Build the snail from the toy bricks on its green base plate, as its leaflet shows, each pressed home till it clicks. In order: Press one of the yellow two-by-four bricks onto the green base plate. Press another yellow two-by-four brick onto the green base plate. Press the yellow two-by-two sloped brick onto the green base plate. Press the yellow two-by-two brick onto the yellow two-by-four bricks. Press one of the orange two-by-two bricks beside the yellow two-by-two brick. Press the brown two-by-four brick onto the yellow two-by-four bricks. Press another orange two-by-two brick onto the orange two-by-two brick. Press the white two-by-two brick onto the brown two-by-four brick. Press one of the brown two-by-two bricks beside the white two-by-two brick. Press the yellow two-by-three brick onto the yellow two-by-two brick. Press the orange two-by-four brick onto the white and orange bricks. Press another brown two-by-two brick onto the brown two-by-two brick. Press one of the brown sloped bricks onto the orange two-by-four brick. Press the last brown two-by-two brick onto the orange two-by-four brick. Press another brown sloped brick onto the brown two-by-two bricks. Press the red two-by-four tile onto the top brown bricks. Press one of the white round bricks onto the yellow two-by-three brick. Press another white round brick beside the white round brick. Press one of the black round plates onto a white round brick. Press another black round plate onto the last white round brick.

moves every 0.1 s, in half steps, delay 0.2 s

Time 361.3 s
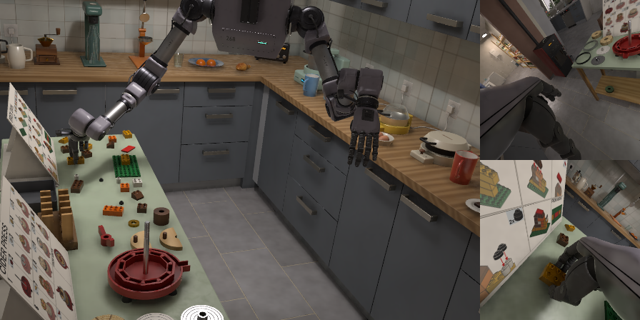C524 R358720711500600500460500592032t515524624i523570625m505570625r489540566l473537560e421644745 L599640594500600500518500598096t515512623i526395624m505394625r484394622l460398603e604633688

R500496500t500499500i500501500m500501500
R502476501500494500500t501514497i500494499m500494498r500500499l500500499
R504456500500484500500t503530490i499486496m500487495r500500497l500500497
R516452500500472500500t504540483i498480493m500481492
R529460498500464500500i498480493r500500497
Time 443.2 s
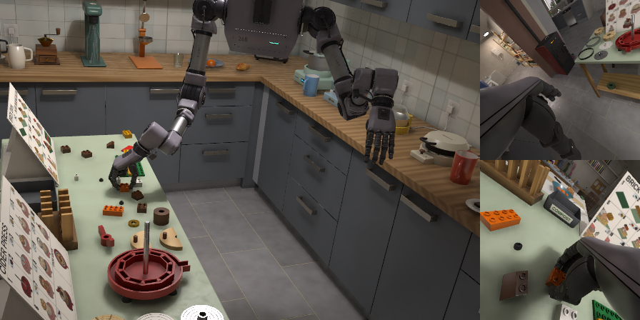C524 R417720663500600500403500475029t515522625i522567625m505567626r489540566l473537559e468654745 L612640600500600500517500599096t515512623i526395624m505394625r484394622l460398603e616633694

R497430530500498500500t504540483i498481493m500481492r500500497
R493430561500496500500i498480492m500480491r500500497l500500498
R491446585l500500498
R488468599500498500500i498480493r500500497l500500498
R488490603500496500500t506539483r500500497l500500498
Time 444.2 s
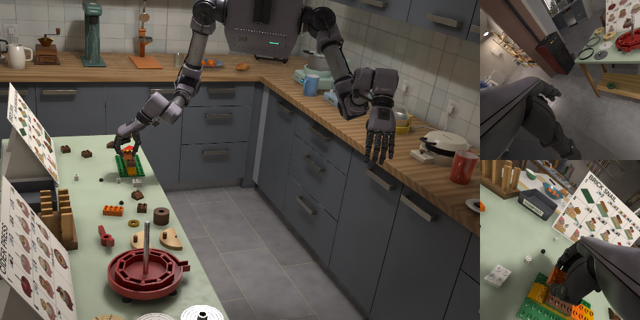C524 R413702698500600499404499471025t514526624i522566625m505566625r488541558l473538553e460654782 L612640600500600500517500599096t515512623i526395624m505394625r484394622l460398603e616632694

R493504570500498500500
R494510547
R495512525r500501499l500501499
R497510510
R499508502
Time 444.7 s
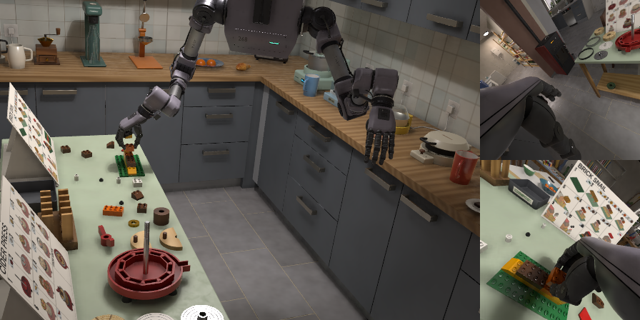C524 R411703717500600500405500469025t514526624i522566625m505566625r488542556l472539552e452643804 L612640600500600500517500599096t515512623i526395624m505394625r484394622l460398603e616633694

R500506500
hold
hold
hold
R500506500500498500500
R500512500
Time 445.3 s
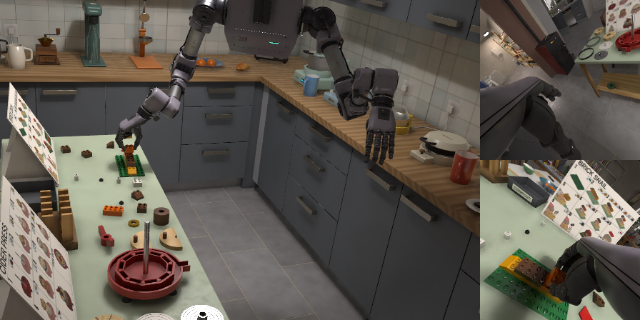C524 R411705717500600500405500469025t514526624i522566625m505566625r488543555l472540551e452643805 L612640600500600500517500599096t515512623i526395624m505394625r484394622l460398603e616633694

R500514500
R500512500
hold
R499504502
hold
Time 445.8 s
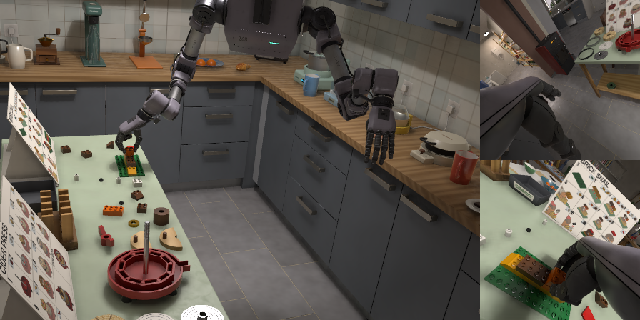C524 R411708717500600500405500468025t514526624i522566625m505566625r488543555l472540551e453643804 L612640600500600500517500599096t515512623i526395624m505394625r484394622l460398603e616633694

Rt507539483m500481492
hold
hold
R500498500
R500494500
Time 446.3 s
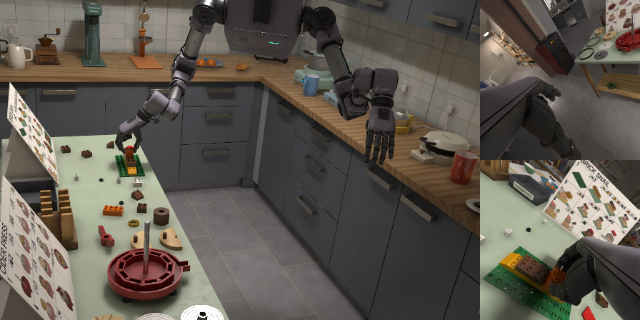C524 R410708717500600500405500468025t515526624i522566625m505566625r488543555l472540551e453643804 L612640600500600500517500599096t515512623i526395624m505394625r484394622l460398603e616633694

hold
hold
R500504500
R500506500
hold
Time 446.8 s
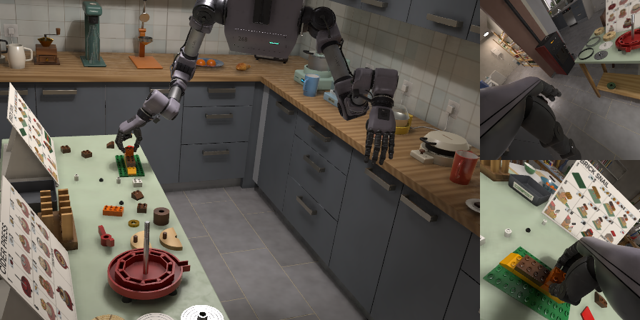C524 R410707717500600500405500468025t516526624i522566625m505566625r488543555l472540551e452643804 L612640600500600500517500599096t515512623i526395624m505394625r484394622l460398603e616633694

R500502500
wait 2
R500510500
R500516500
R499518502
R501520503
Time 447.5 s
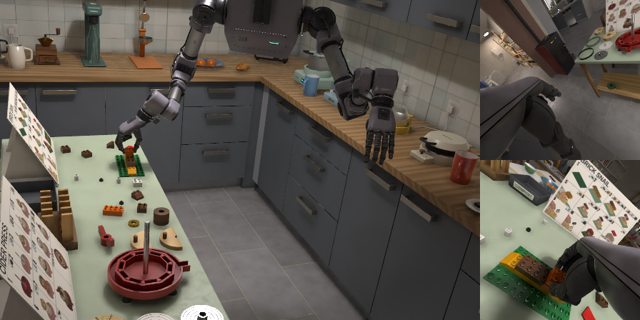C524 R410708717500600500405500468025t516526624i522566625m505566625r488543555l472540551e453643804 L612640600500600500517500599096t515512623i526395624m505394625r484394622l460398603e616633694

hold
Rt504540483
hold
R501516503
R501510503
R500502500
R500502500
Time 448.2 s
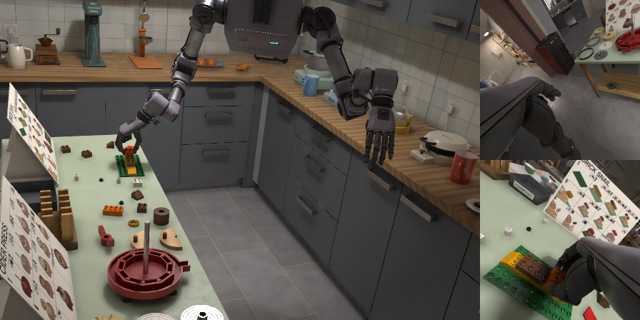C524 R410709717500600499405500468025t515525624i522565625m505565624r488543555l472540551e453644804 L612640600500600500517500599096t515512623i526395624m505394625r484394622l460398603e616633694

R500502500
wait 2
R500500500t502521494i499490497m500490496
Rt500499500i500499500m500499500
Ri500501500m500501500
R500500500
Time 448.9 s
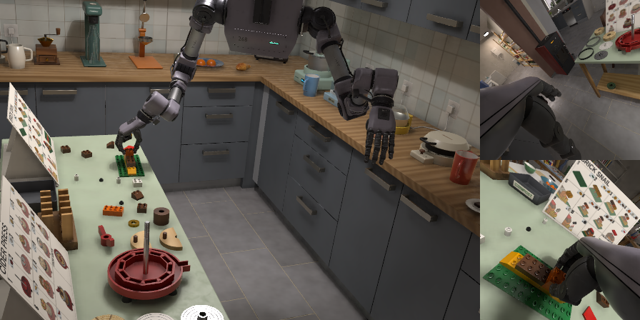C524 R410709717500600500405500468026t515525624i522566625m505566625r488543555l472540551e453644804 L612640600500600500517500599096t515512623i526395624m505394625r484394622l460398603e616633694

Rt500501500i500501500m500501500
Rt500500499i500501500m500501500
Rt500496500i500505500m500505500r500500501
Rt500493500i501509500m500508500r500498505l500499504
Rt500491500i501511500m500510500r500499505l501498505
R503490495t500495500i501507500r500499505l501498506
R505470487i500502500r500499506l500499504
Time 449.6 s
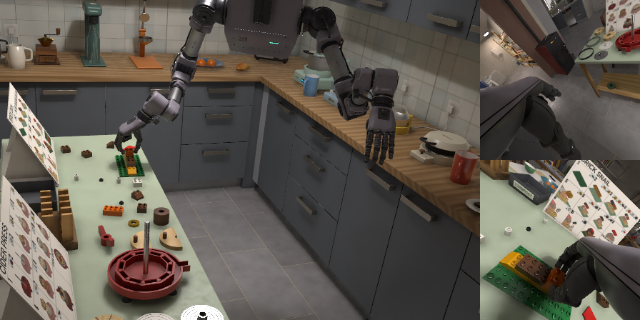C524 R410709717500600500405500468037t515520624i523572625m505572625r488542557l472540552e453644804 L612640600500600500517500599096t515512623i526395624m505394625r484394622l460398603e616633694

R514464462l500500503
R525478431t500501500r500499504l500500502
R538494409500498500500
R541500403
R540500401
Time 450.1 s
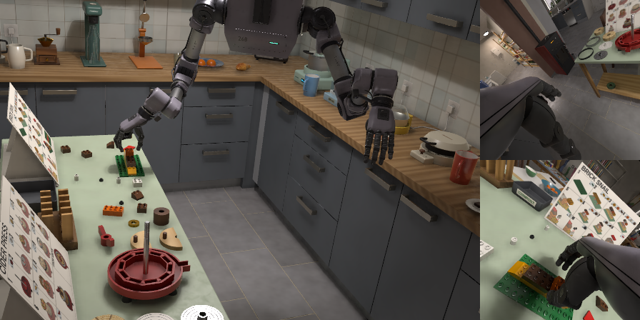C524 R413703710500600500405500468049t515515624i523578625m505579625r489540565l473538559e456648798 L612640600500600500517500599096t515512623i526395624m505394625r484394622l460398603e616633694

R539498398
R537498406500498500500
R534502411
R527514432
R515530458
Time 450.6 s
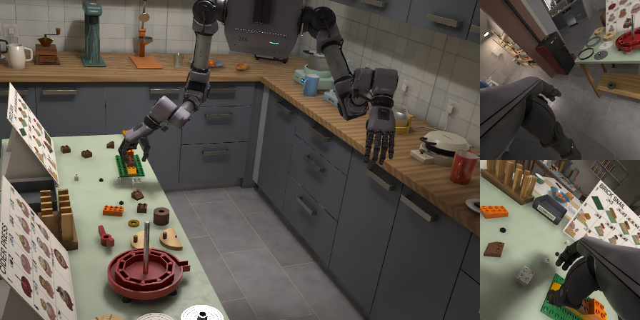C524 R423703684500600500406500467048t515515624i523578625m505579625r489540566l473538559e472657771 L612640600500600500517500599096t515512623i526395624m505394625r484394622l460398603e616633694

R504532484
R500520496
hold
hold
hold
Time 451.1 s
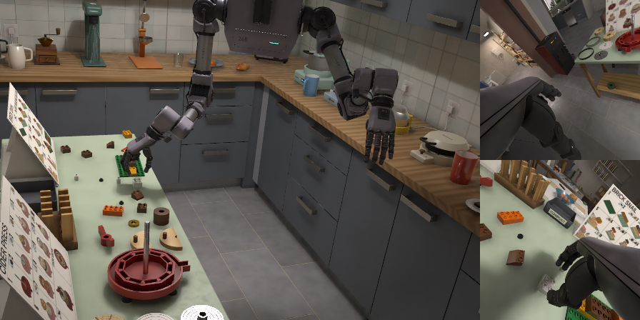C524 R427708674500600500406500467048t515515624i523578625m505579625r489540566l473538559e476657760 L612640600500600500517500599096t515512623i526395624m505394625r484394622l460398603e616633694

R502522501t500501500
R503544502500498500500t501509499i500496500m500496499r500500499
R503552502t500501500i500499500m500499500r500500501
R500544500t500506500i500497500m500497500r500501500
R498528499t499497501i500501500m500500501r500500501
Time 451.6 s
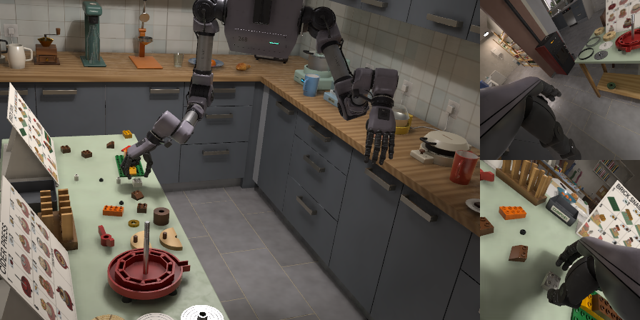C524 R427714674500600500406500466042t515519624i523576625m505577625r489540566l473538559e476657760 L612640600500600500517500599096t515512623i526395624m505394625r484394622l460398603e616633694

R500514500
R500504500i500501500
Rt500499500
hold
hold
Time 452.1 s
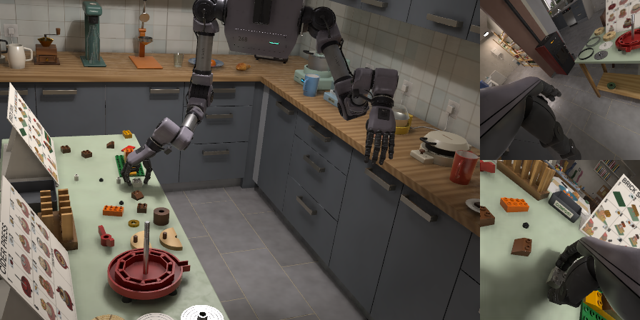C524 R427720674500600500406500466044t515518624i523576625m505576626r489540567l473538559e475657760 L612640600500600500517500599096t515512623i526395624m505394625r484394622l460398603e616633694

Rt500504500i500497500m500496500
R498502499t500505500i500496500m500494500
Rt500505500i500496500
Rt500505500i500496500m500494500
Rt500504500i500496500m500494500
Rt500504500i500496500m500494500
Rt500499500i500496500m500499499
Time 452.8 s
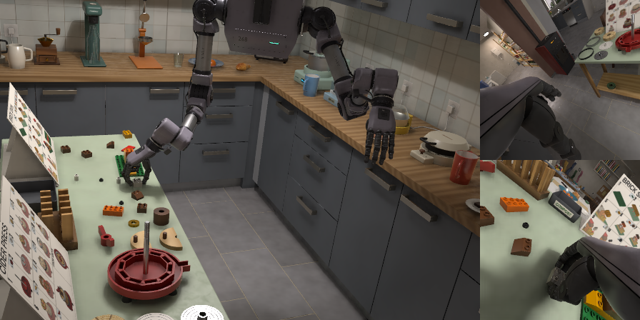C524 R427720674500600500406500466032t515524625i523571625m505569626r489540567l473538559e475657759 L612640600500600500517500599096t515512623i526395624m505394625r484394622l460398603e616633694

Ri500496500m500500499
R499496502t500500499i500496500
R499474502t501511498m500494499r500500499
R497448505500502500500t503528492i499491497m500487496r500500497l500500498
R493426517t505540484i499483494m500481492
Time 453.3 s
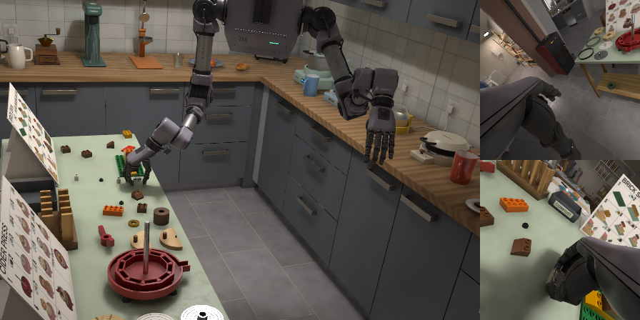C524 R427719674500600500406500466030t515522624i522567625m505568625r489540567l473538559e475657760 L612640600500600500517500599096t515512623i526395624m505394625r484394622l460398603e616633694

R486418533500502500500t505541481i498480492m500479490r500500497l500500497
R478432556t505540482r500500497
R470452573502502501500m500478490r500500497l500500498
R464474588i498479493r500500497l500500498
R465488591501504498500r500500497l500500498
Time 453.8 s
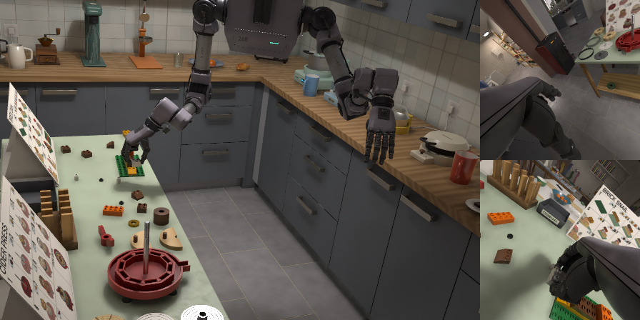C524 R423701683500600499406500467025t515527624i522567625m505566625r489540562l473538556e473657768 L612640600500600500517500599096t515512623i526395624m505394625r484394622l460398603e616633694

R465496591
R467500583500502500500r500501497l500501498
R474506563
R485510540
R494512519r500501499l500501498
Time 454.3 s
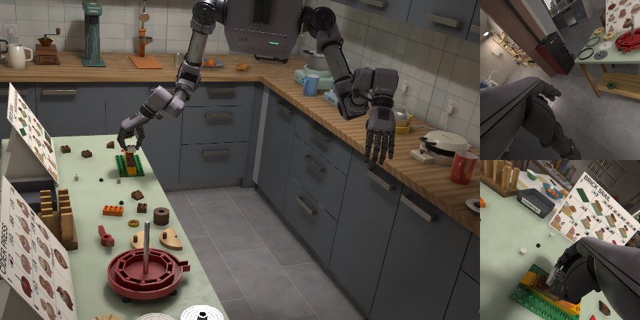C524 R415699706500600500405500469025t515527624i522567625m505566625r488541558l473538553e460651791 L612640600500600500517500599096t515512623i526395624m505394625r484394622l460398603e616632694

R499510506
R500506500
R500504500t504540482r500501499l500501499
hold
hold
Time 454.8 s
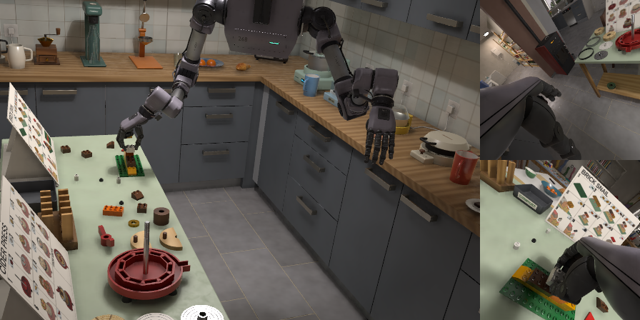C524 R413701709500600500405500469025t515527624i522567625m505566625r488542556l472539551e456648797 L612640600500600500517500599096t515512623i526395624m505394625r484394622l460398603e616633694

hold
R499512502500498500500
R501524503500496500500
R501526503500496500500
R501522503
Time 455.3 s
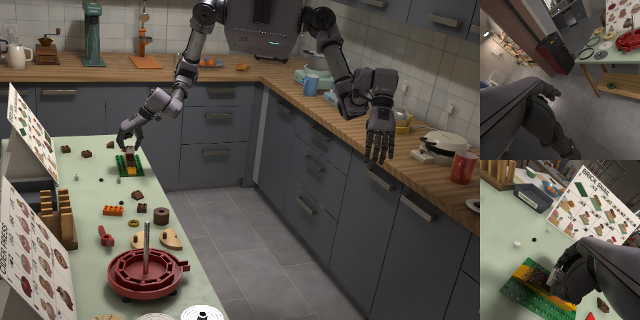C524 R413703709500600500405500468025t513527624i522567625m505566625r488543556l472540550e456648797 L612640600500600500517500599096t515512623i526395624m505394625r484394622l460398603e616633694

R499516502
R500512500
R498508499t507540482m500478489
hold
R499504502
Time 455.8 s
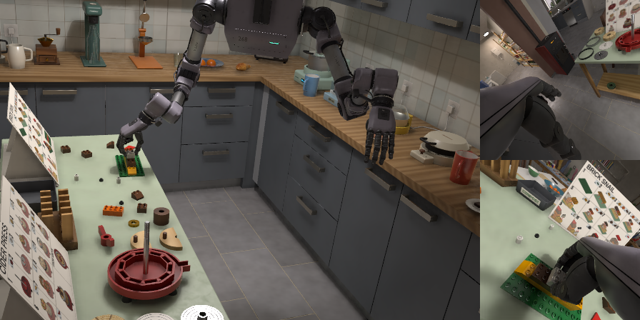C524 R413708710500600500406500467025t514526624i522567625m505566625r488543556l472540550e458648797 L612640600500600500517500599096t515512623i526395624m505394625r484394622l460398603e616633694

hold
hold
R501510503
R501518503
R502522501
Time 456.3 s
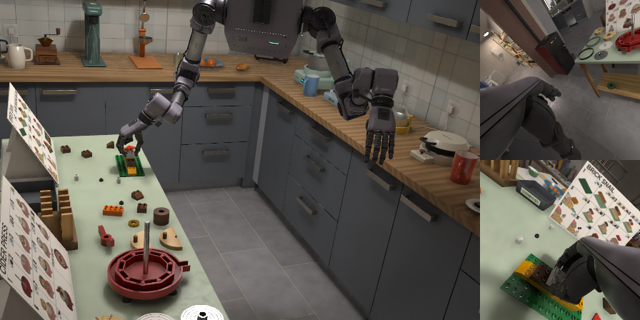C524 R413708710500600500406499467025t515526624i522567625m505566625r488543556l472540550e458648797 L612640600500600500517500599096t515512623i526395624m505394625r484394622l460398603e616633694

R502520501
R501520503t505541481i498481493m500480491
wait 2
R503518504
R503510504
R503504502
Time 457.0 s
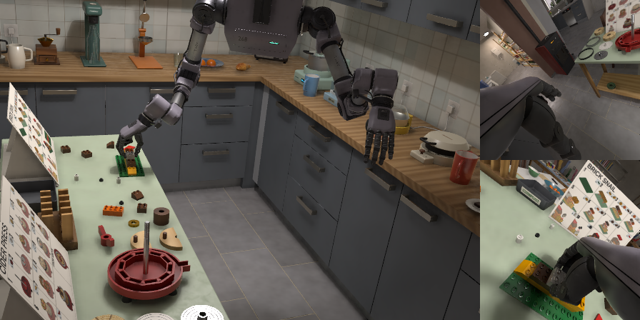C524 R413709710499600499406499467025t514525624i522565625m505565624r488543556l472540550e458648797 L612640600500600500517500599096t515512623i526395624m505394625r484394622l460398603e616633694

R503502502
hold
R502502501
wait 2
Rt502522493i499490497m500489496
R502500501t500501500i500499500m500499500
Rt500499500i500501500m500501500
hold
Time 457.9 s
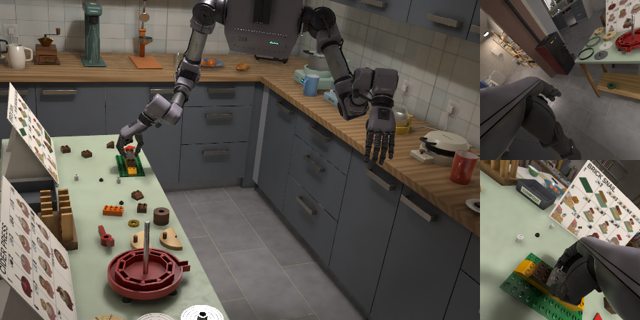C524 R413709710500600500406499467026t514525624i522566625m505566625r488543556l472540550e458648797 L612640600500600500517500599096t515512623i526395624m505394625r484394622l460398603e616633694

Rt500500499i500501500m500501500
Ri500501500m500501500
Rt500496500i500505500m500505500r500500501
Rt501492500i501510500m500510500r500498505l500499504
Rt501491500i501511500m500511500r500499505l501498506
R501498498t501495500i501507500m500506500r500499505l501498506
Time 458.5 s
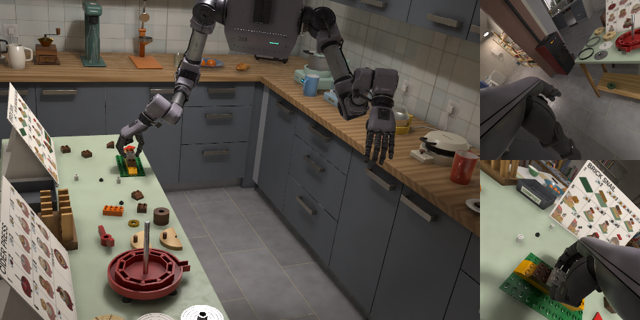C524 R413709710500600500406500467034t514521624i523570625m505570625r488543556l472540550e458648797 L612640600500600500517500599096t515512623i526395624m505394625r484394622l460398603e616633694

R503482490500494500500i500502500r500499506l500499505
R507464479500488500500
R513468457500478500500l500500502
R522486432500468500500
R527500416500464500500r500500501
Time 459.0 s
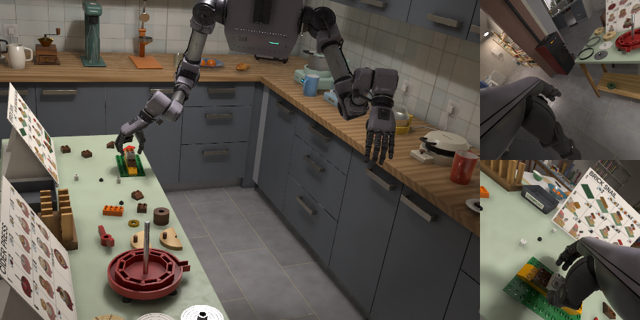C524 R414704707500600500408500462049t515514624i523579625m505578625r489540565l473538558e458648797 L612640600500600500517500599096t515512623i526395624m505394625r484394622l460398603e616633694

R528502415500462500500t500501500l500500501
R527500416500462500500
R527500416500462500500
R527500416500462500500
R527500416498462499500
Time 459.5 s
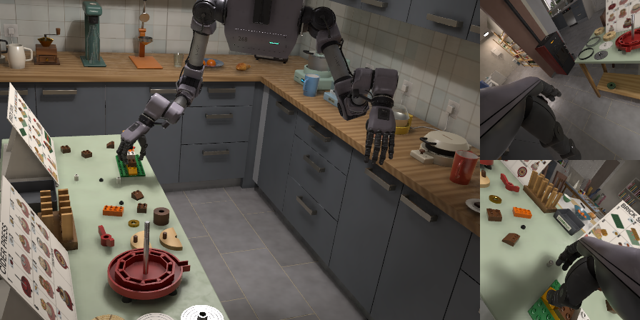C524 R421704686500600500425500434048t515515624i523579625m505578625r489540566l473538560e462654782 L612640600500600500517500599096t515512623i526395624m505394625r484394622l460398603e616633694

R527498419498462499500
R526496421500464500500
R526498421500464500500
R528498417498462499500
R529498420498462499500
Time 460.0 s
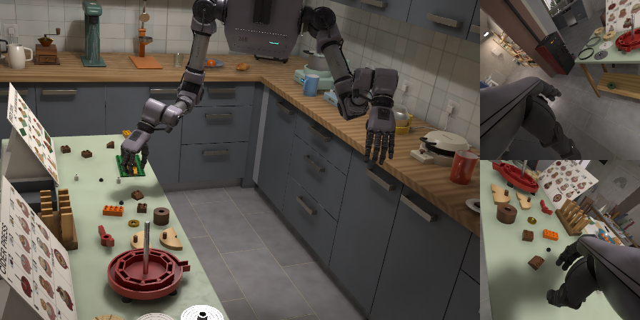C524 R428703664499600501452500412048t515515624i523579625m505578625r489540566l473538560e465656765 L612640600500600500517500599096t515512623i526395624m505394625r484394622l460398603e616633694

R530498423500464500500
R531500421500464500500
R531500421500464500500
R528504422498464499500
R524508424498466499500
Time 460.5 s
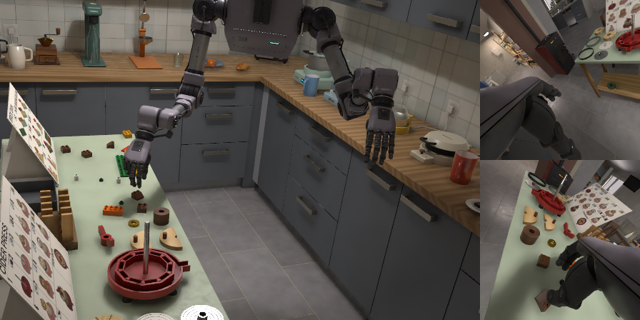C524 R436703643499600500484500401048t515515624i523579625m505578625r489540566l473538560e466654745 L612640600500600500517500599096t515512623i526395624m505394625r484394622l460398603e616633694

R517520445500472500500
R508528470500480500500
R501526489500490500500
hold
hold
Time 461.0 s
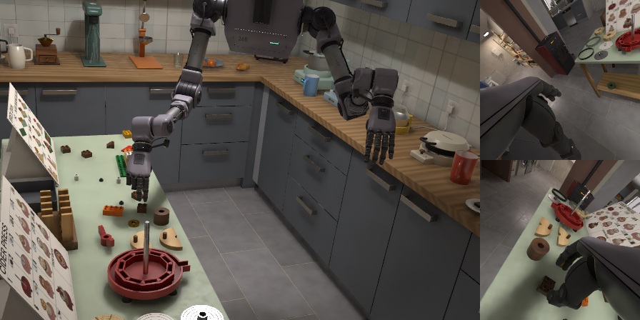C524 R440708629500600500509500400048t515515624i523579625m505578625r489540566l473538560e464648728 L612640600500600500517500599096t515512623i526395624m505394625r484394622l460398603e616633694

hold
hold
hold
R498524503500502500500t500502500i500497500m500498500
R497546505500504500500t500508500i500496500m500497500r500500499l500500499
R498554503500504500500t500501500i500499500m500499500r500499500l500499500
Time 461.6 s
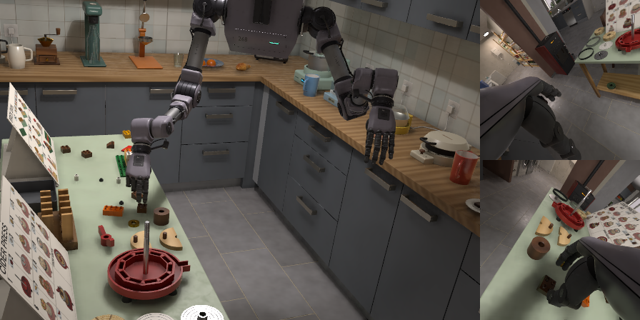C524 R440709628500600500509500400048t515515624i523579625m505578625r489540566l473538560e464648727 L612640600500600500517500599096t515512623i526395624m505394625r484394622l460398603e616633694

R498540499t500505500i500498500m500498500r500500499
R498526499t500498500i500501500m500500501r500500501
R500512500
Rm500501500l500501500
hold
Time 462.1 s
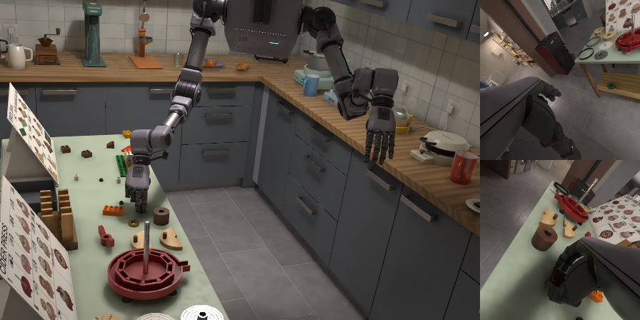C524 R440719629500600500507500400041t515520624i523576625m505576625r489540566l473537560e464647725 L612640600500600500517500599096t515512623i526395624m505394625r484394622l460398603e616633694

hold
R502502501t500503500i500497500m500496500
R502504501t500504500i500496500m500495500
R502504501i500495500
Rt500504500i500496500m500495500
Ri500496500m500495500
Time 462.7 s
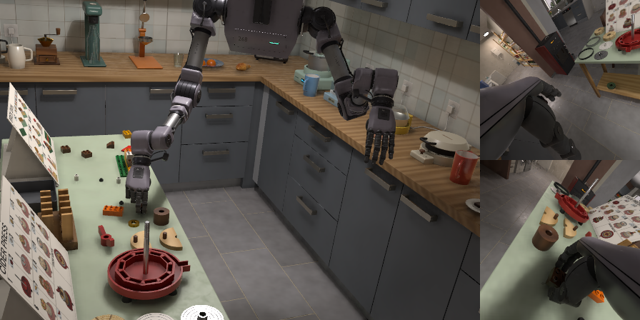C524 R440720629500600500507500400037t515521624i523574625m505572625r489540566l473538560e464647724 L612640600500600500517500599096t515512623i526395624m505394625r484394622l460398603e616633694

Rt500503500i500496500m500495500
Rt500503500i500496500m500495500
Rt500499500i500496500m500500499
R500496500500502500500i500496500m500501500
R500472500500508500500t500507499i500498500m500496499r500500499
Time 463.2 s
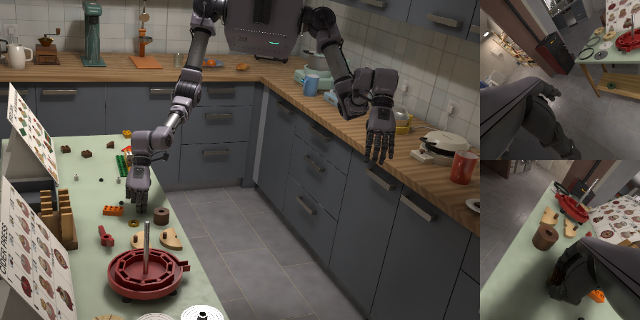C524 R440720629500600500507500400029t515523624i522568625m505567626r489540566l473538560e464647724 L612640600500600500517500599096t515512623i526395624m505394625r484394622l460398603e616633694

R498446503500514500500t502525493i499491497m500488496r500500497l500500498
R494432515500524500500t504539485i499484494m500481492
R490432531500532500500t505541483i498481493m500480491r500500497l500500497
R486440549500538500500i498480493m500479491r500500497
R483454562501538498500r500500497l500500498
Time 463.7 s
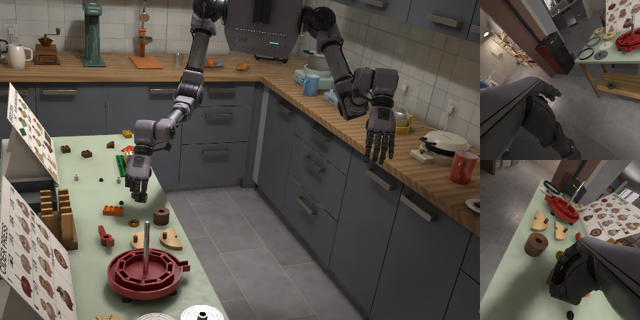C524 R439709631500600500494500400025t515526624i522566625m505566625r489540564l473538558e466649729 L612640600500600500517500599096t515512623i526395624m505394625r484394622l460398603e616633694

R478470572501536498500r500500497l500500498
R475482578500536500500t505539482m500479490r500500497l500500498
R473492581502538501500
R473498581502538501500r500501497l500501498
R474502579500536500500
